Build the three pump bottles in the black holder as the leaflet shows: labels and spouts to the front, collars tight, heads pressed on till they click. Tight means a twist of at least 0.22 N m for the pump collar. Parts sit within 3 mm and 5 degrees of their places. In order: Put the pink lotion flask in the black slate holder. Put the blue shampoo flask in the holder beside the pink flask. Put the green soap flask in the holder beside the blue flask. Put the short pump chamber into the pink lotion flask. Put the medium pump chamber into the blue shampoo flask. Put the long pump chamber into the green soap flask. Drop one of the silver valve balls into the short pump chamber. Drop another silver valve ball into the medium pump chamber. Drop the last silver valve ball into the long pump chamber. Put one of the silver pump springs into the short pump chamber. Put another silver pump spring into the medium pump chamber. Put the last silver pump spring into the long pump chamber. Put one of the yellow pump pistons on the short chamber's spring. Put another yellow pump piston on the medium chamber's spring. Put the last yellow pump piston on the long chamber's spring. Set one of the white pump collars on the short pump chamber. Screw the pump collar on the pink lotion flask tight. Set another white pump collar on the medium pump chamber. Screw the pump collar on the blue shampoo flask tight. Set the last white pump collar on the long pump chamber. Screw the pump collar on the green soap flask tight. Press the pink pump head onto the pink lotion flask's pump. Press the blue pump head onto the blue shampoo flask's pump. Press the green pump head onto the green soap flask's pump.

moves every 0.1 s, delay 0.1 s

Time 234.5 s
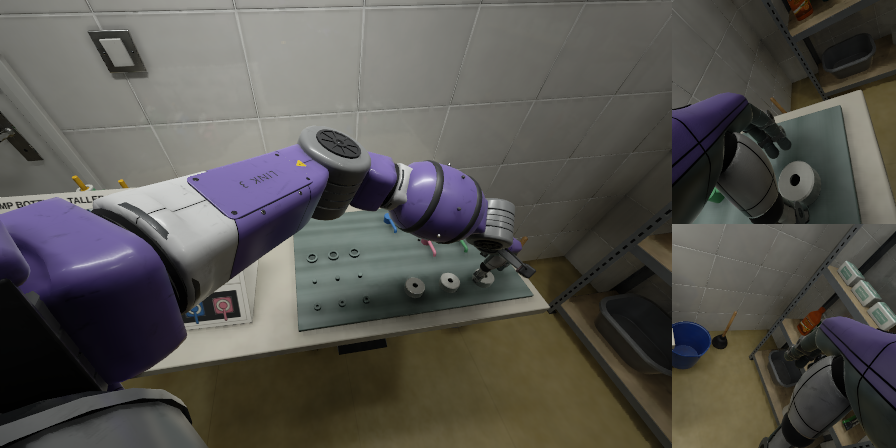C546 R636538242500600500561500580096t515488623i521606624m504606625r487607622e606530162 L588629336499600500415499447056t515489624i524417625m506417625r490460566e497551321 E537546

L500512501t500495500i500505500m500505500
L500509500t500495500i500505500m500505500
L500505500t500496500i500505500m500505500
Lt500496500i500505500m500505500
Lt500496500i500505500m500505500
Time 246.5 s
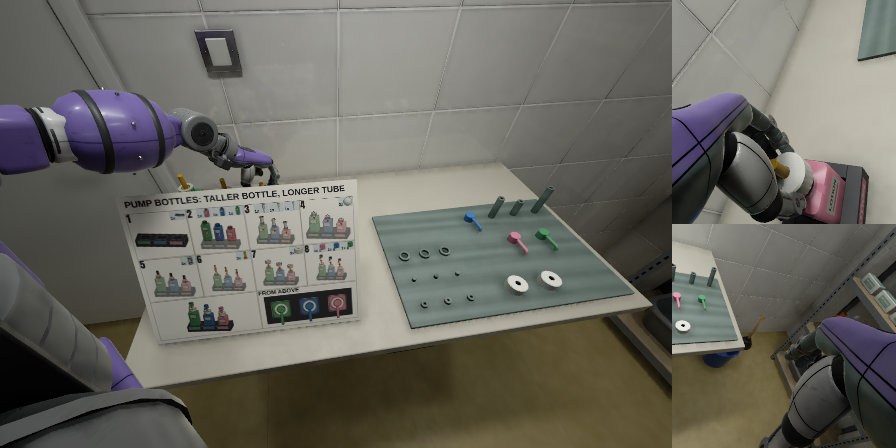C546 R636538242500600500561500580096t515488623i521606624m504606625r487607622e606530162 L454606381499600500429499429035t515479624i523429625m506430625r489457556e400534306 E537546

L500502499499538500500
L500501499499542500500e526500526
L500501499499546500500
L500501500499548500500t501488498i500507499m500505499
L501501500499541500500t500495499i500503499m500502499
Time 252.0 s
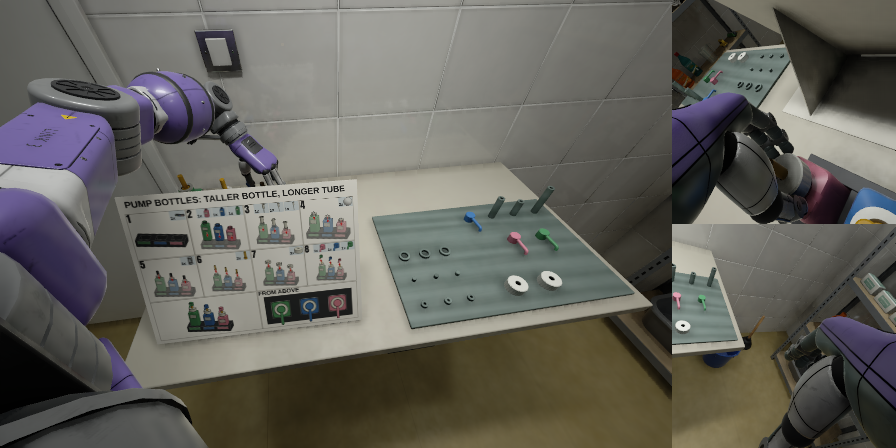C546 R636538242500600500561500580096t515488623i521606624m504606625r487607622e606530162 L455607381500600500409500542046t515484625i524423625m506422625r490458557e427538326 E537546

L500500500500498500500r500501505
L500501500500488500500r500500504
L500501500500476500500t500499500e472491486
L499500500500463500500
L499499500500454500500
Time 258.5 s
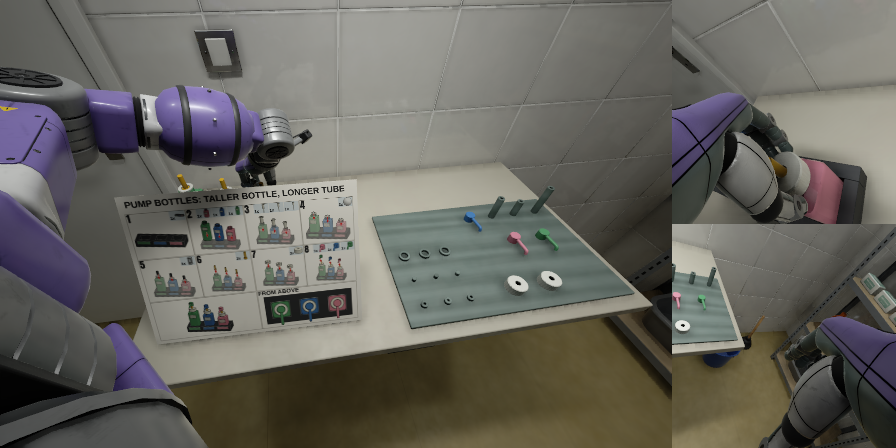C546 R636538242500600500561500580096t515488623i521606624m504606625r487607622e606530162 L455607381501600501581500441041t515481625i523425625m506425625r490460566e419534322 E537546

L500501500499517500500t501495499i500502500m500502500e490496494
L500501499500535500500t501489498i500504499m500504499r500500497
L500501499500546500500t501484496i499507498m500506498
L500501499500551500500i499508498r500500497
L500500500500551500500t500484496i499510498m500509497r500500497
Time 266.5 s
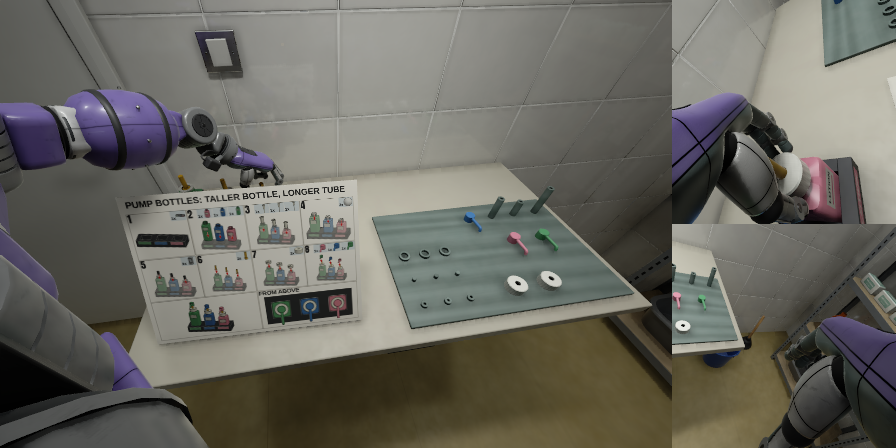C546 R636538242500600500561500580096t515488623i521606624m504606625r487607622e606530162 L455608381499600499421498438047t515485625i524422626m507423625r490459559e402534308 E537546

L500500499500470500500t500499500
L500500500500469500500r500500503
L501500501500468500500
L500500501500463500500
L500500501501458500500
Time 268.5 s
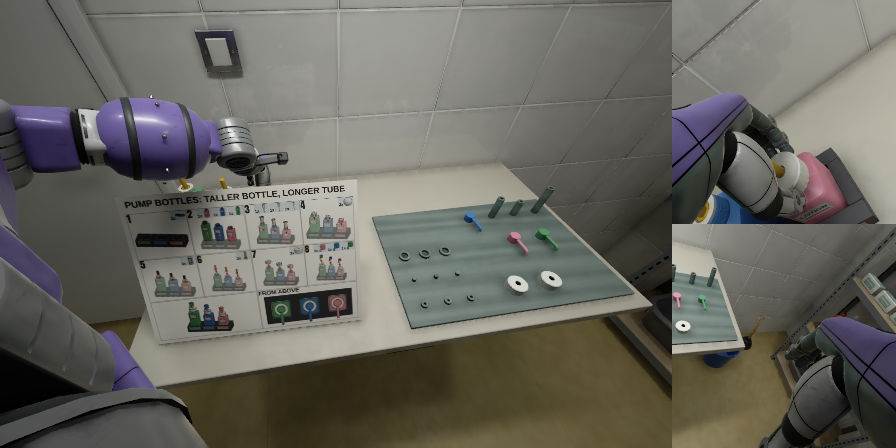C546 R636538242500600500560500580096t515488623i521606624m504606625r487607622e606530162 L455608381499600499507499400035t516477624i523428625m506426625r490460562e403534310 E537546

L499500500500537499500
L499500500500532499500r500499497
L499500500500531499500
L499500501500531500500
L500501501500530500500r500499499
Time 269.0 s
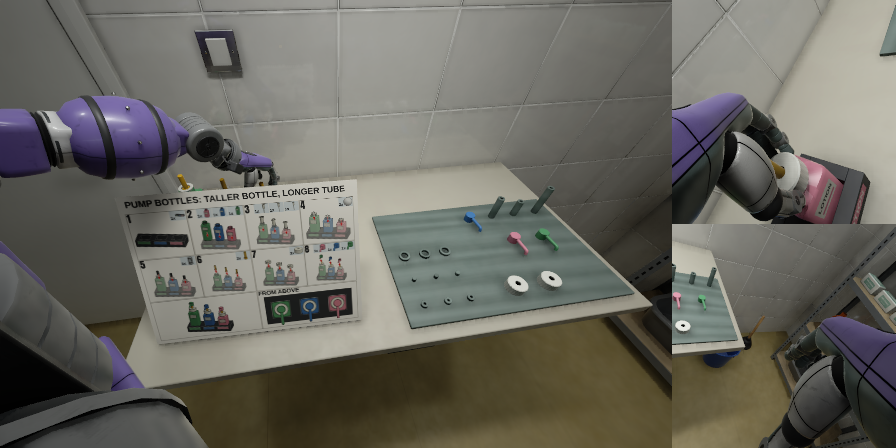C546 R636538242500600500561500580096t515488623i521606624m504606625r487607622e606530162 L455608381500600499442499419035t515477624i523429625m506427625r490459557e400534306 E537546

L500501500500530500500
L500501500500535500500
L500501501500540500500r499499499
L501501501500544500500e531502528
L501501500500549500500
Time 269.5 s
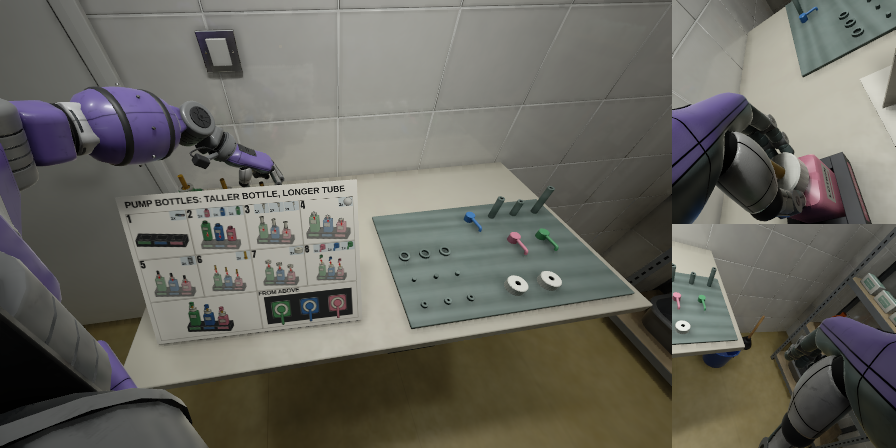C546 R636538242500600500561500580096t515488623i521606624m504606625r487607622e606530162 L455608381499600500405499469035t516478624i523429625m506427625r490458556e406535312 E537546

L501500501500546500500t500491498i500504499m500504499
L501501500499536500500t500499500i500501500m500501500r501500500
L502501499499525500500t500501500i500499500m500499500
L501501499499512501500t499501500i500498500m500498500
Lt499501500i500497500m500497500
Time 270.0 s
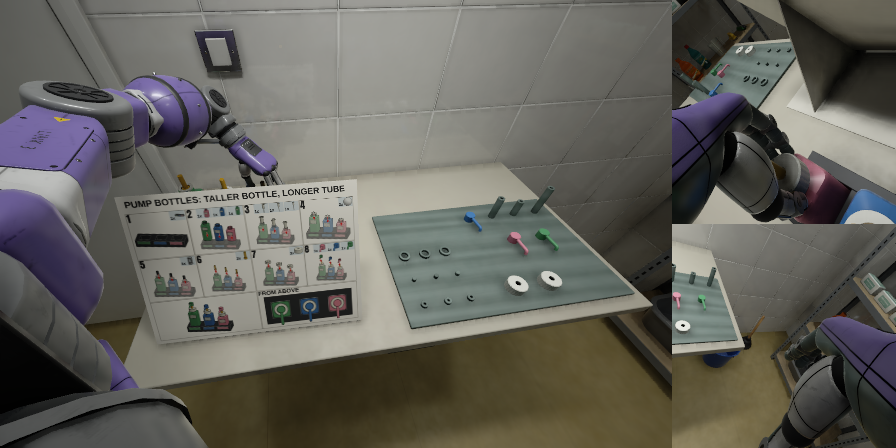C546 R636538242500600500561500580096t515488623i521606624m504606625r487607622e606530162 L455608381501600501407501536037t517480624i524429625m506427625r490457556e426539325 E537546

Lt499502500i500497500m500497500
Lt499503500i500496500m500497500
Li500498500
hold
hold
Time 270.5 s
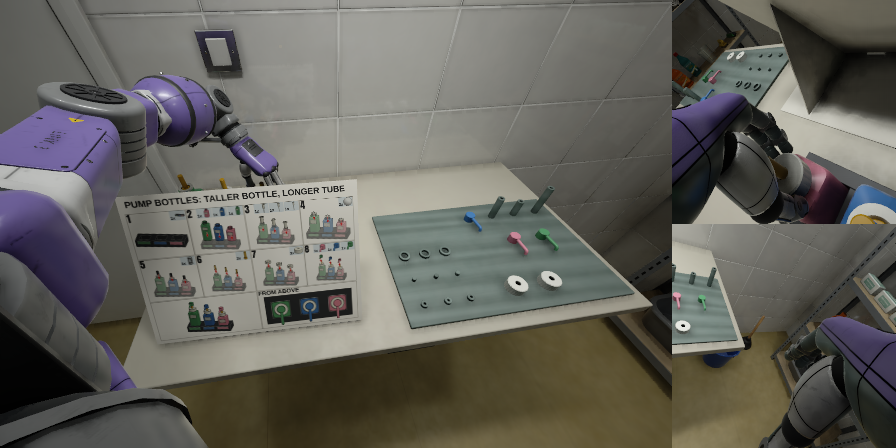C546 R636538242500600500560500580096t515488623i521606624m504606625r487607622e606530162 L455608381500600500409500542045t516483625i524424625m506423625r490457556e428539326 E537546

L500500500500489500500
L500500500500476500500
L499500500500464500500
L499499500500455500500r500501502
L500499499501454500500i500499500r500501505
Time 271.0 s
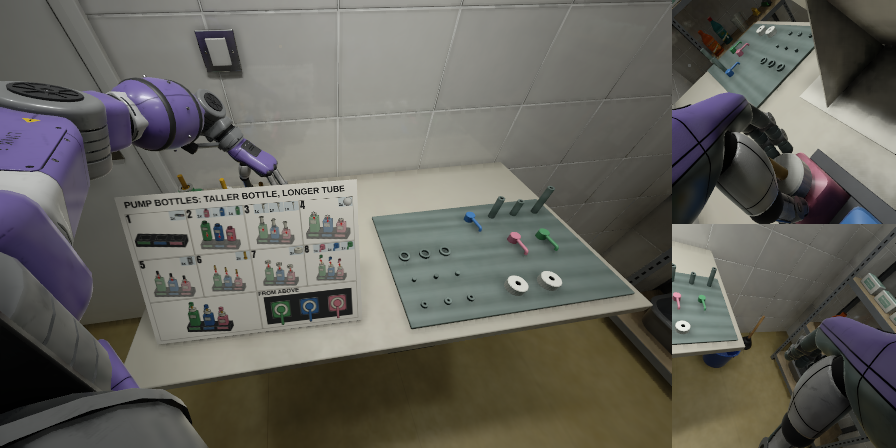C546 R636538242500600500560500580096t515488623i521606624m504606625r487607622e606530161 L455608381499600500402499519046t515484625i524424625m506422625r490457556e417537320 E537546

L500499499501456500500r500501505
L500500500501459499500r500501506
L501499500501465499500r500501505
L501499500500469499500r500501504
L501500500500469499500
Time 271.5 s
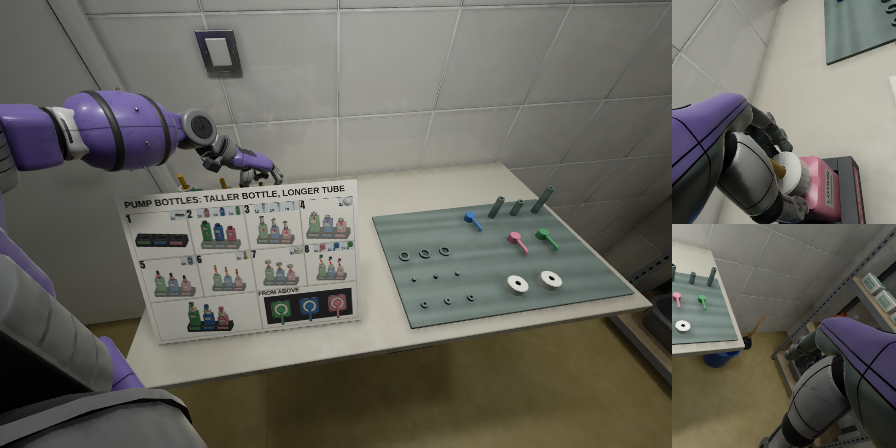C546 R636538242500600500561500580096t515488623i521606624m504606625r487607622e606530162 L455608381499600500422499437046t515484625i524423625m506422625r490459564e402534308 E537546

L501500500500469500500
L500499500501469500500
L500500500501468500500
L500500501500463500500
L500500501500457500500
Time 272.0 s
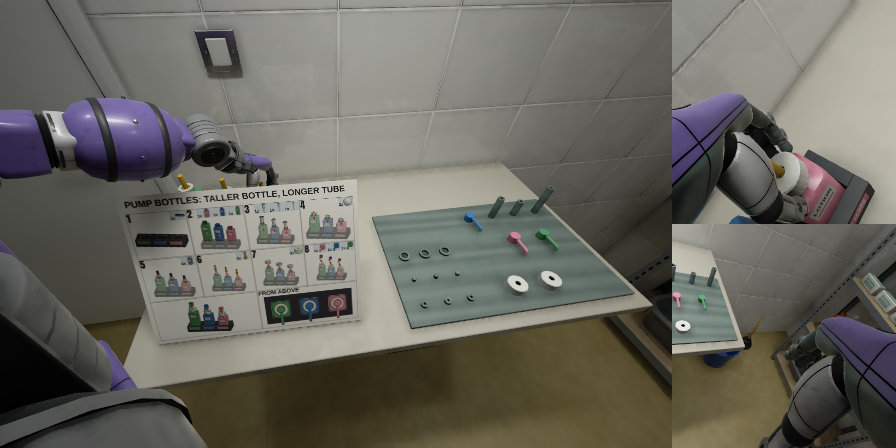C546 R636538242500600500561500580096t515488623i521606624m504606625r487607622e606530162 L455608381500600499470499405046t515484625i524423625m506422625r490459566e400534306 E537546

L500500501501452500500e519500521
L500500501500450500500
L500499502500450501500
L500501500499450501500t500498500i500501500m500501500e538501529
L500500499500457501500t500495500i500504500m500505500
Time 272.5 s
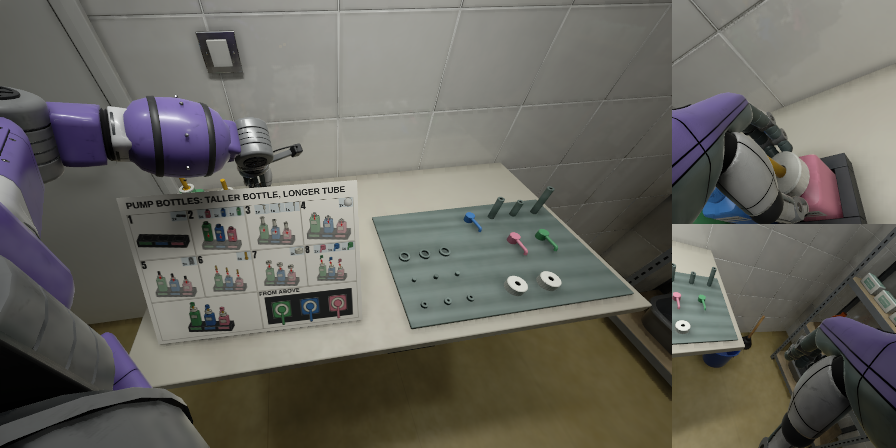C546 R636539243500600500561500580096t515488623i521606624m504606625r487607622e606530162 L455609382501600500554499416046t515484625i524423625m506422625r490459566e411535317 E537546

L500499499500469501500t500495500
L500500499499490501500t500495500i500504500m500505500
L500500500499513501500t499500500i500504500m500499500
L500501500499531500500t500490498m500505499
L500501500500542500500t502476494i499510498m500511497r500500497
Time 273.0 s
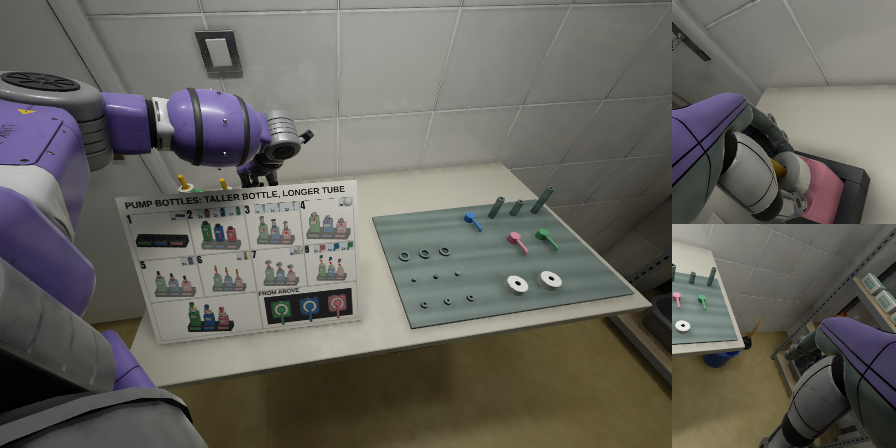C546 R636538242500600500561500580096t515488623i521606624m504606625r487607622e606530161 L455608381500600500583500444039t515480625i524426625m506426625r490459566e419535322 E537546

L500500500500547500500t503464488i498517496m499518494
L500500499500547499500i498517495m499518493r500500497
L500500500500547499500t503465487i498519495m500520493r500500497
L500500500500547499500i498519495
L500500500500544499500t502465487r500500497
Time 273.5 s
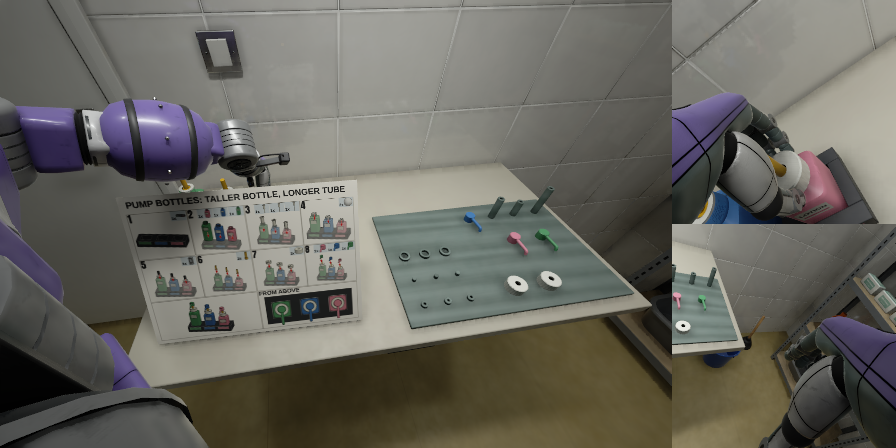C546 R636538242500600500560500580096t515488623i521606624m504606625r487607622e606530162 L455609381500600499518499402034t516477624i524428625m505427625r490459562e404534310 E537546

L500500500500537499500
L500501500500533499500r500499497
L500501500500531500500
L500501500501531500500
L500501500500531499500r499499499
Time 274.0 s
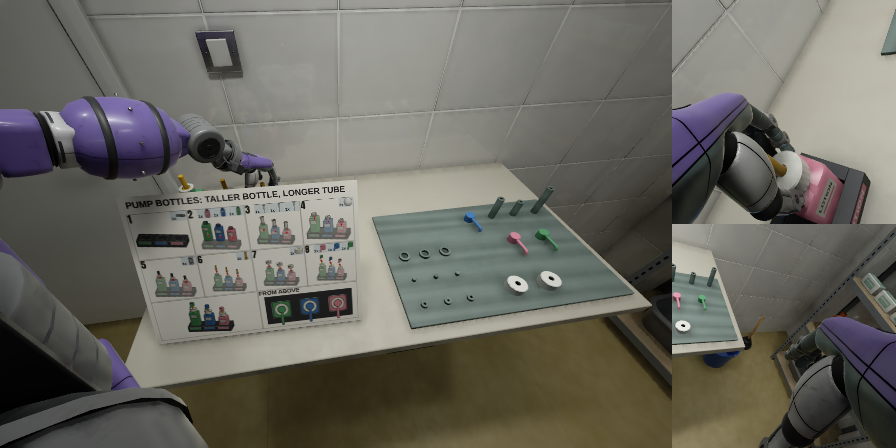C546 R636538242500600500561500580096t515488623i521606624m504606625r487607622e606530162 L455609381499600499442499418034t515477624i524428625m506428625r490459557e400534306 E537546

L500501500500530500500
L501500500500528500500
L501500500500524499500
L501500500500520499500
L501500500500519500500e511499511
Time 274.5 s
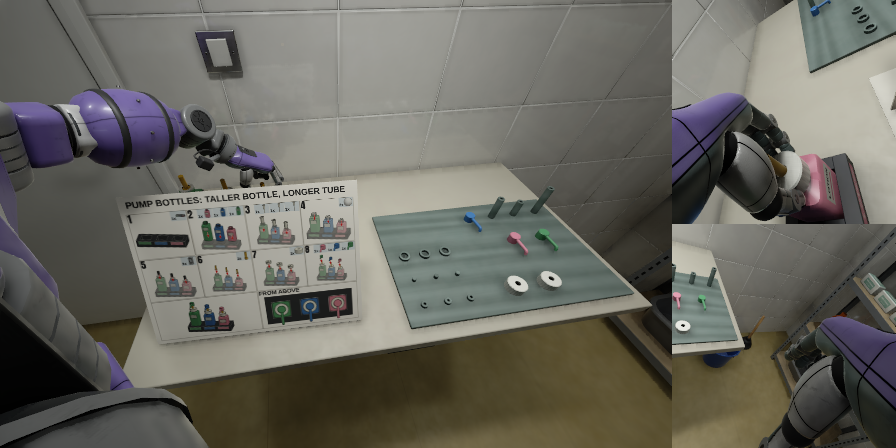C546 R636538242500600500561500580096t515488623i521606624m504606625r487607622e606530162 L455609381499600500411499455034t515477624i524429625m506428625r489458557e405535311 E537546

L501500500500518500500
L502500500500518500500
L501500500500518500500
L501500500500518500500
L501500499500518500500
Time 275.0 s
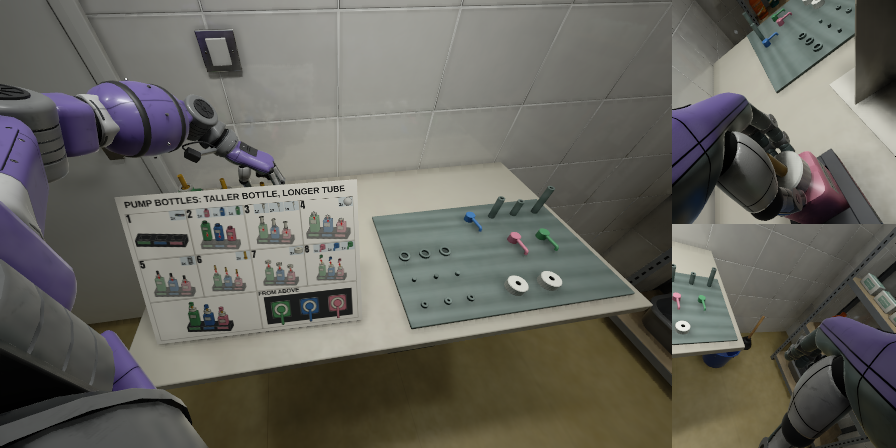C546 R636538242500600500561500580096t515488623i521606624m504606625r487607622e606530162 L455608381500600500400500491034t517477625i524429625m506428625r489458557e412535317 E537546

L502500499500512500500
hold
Lt497464486m500516494r500499499
hold
hold
L501500499500508500500t496464486
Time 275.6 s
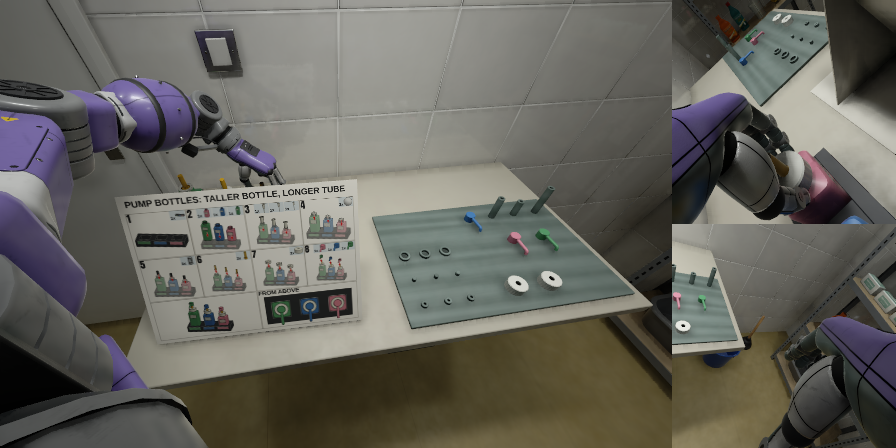C546 R636538242500600500561500580096t515488623i521606624m504606625r487607622e606530162 L455608381500600500400500508033t520477624i524429625m506429625r489457556e416536320 E537546

L501500499500515500500
L501500499499517500500t495464486
L501500499499516500500
L501500499500511500500t493464486
hold
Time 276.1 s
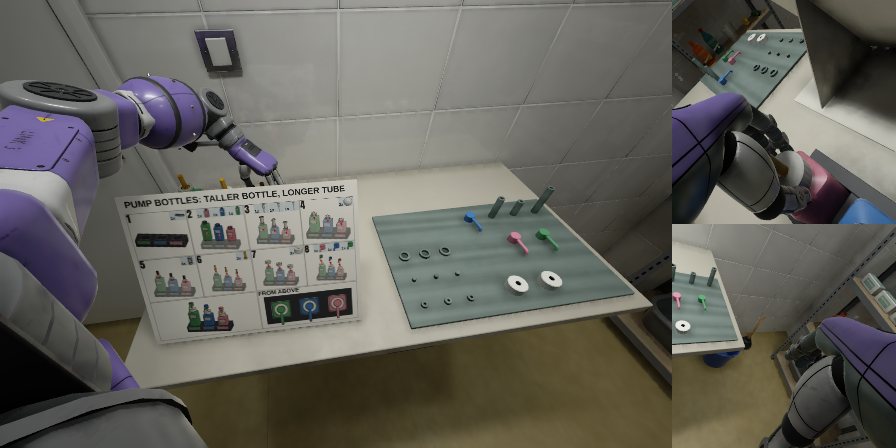C546 R636538242500600500561500580096t515488623i521606624m504606625r487607622e606530162 L455608381500600500404500529033t522477624i523428625m505429625r489457556e423538324 E537546

Lt490464486
hold
hold
L501500499499504500500t489464486
L501500499499507500500
L501500499500509500500t487464486
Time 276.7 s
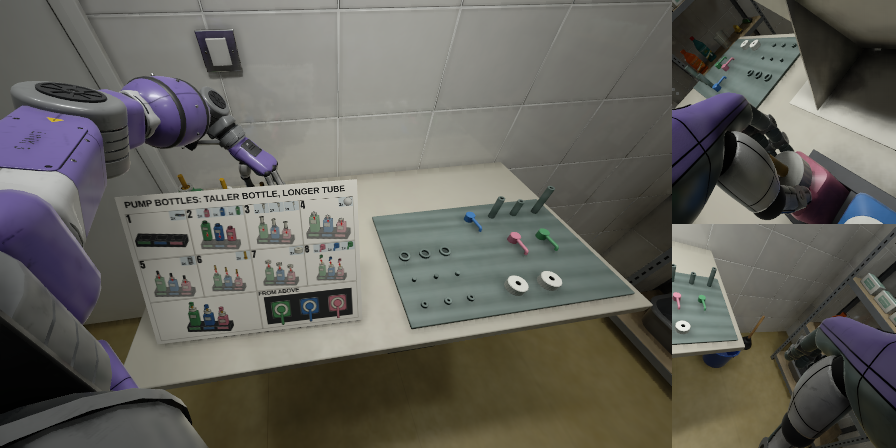C546 R636538242500600500561500580096t515488623i521606624m504606625r487607622e606530162 L455608381500600500405500533033t522477624i523429625m505430625r489457556e424538325 E537546

L501500499500509500500
hold
Lt486464486
hold
hold
Lt493482495i500509498m501508497
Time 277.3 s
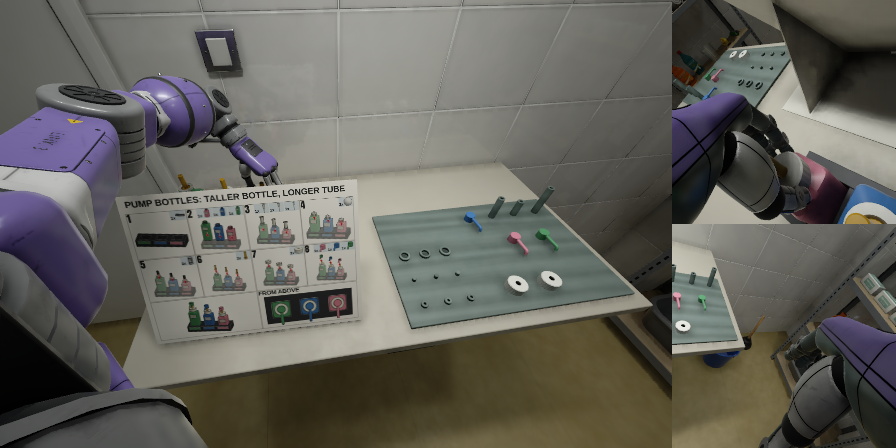C546 R636538242500600500561500580096t515488623i521606624m504606625r487607622e606530162 L455608381501600500409500541033t521477624i523429625m505430625r489457556e428540326 E537546

Lt501500500i500499500m500501500
L502499499t500501500m500499500
L501496500500501501500t499501500i500498500m500498500
L499488500500493501500t498501500i500498500m500497500
L499481500500487500500t499501500i500497500m500497500e478484490
